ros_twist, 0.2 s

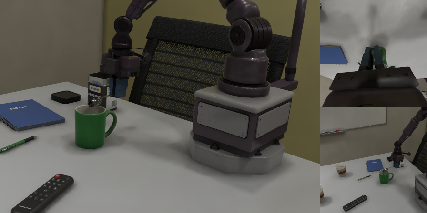R 314 115 116, -5 10 -99, -99 -13 4, 8. Camera -518 1010 479, 58 -76 -31, -78 -62 7

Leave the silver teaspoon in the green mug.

twist: {linear: {x: -0.003, y: 0.013, z: 0.058}, angular: {x: -0.75, y: -0.13, z: 0.00}}
gripper: {position: 0.000}
